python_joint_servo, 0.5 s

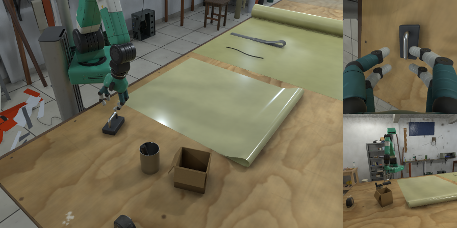R joints 62 27 127 -17 41 -25, 165 -301 135, -28 12 -95, 87 -38 -31, 34, tips 18 -25 146, 18 25 147, -18 25 147, -18 -25 147. Torso joints 930. Camera 298 -1273 798, 10 79 -60, 99 -12 1
arm.servo_j([1.086, 0.474, 2.215, -0.290, 0.721, -0.429])
arm.gripper.move(0.034)
arm.move_thumb(0.018, -0.025, 0.146)
arm.move_index(0.018, 0.025, 0.147)
arm.move_middle(-0.018, 0.025, 0.147)
arm.move_ring(-0.018, -0.025, 0.147)
torso.move(0.930)

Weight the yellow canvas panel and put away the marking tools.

arm.servo_j([1.100, 0.605, 2.251, -0.371, 0.561, -0.346])
arm.move_index(0.018, 0.024, 0.146)
arm.move_ring(-0.018, -0.026, 0.147)
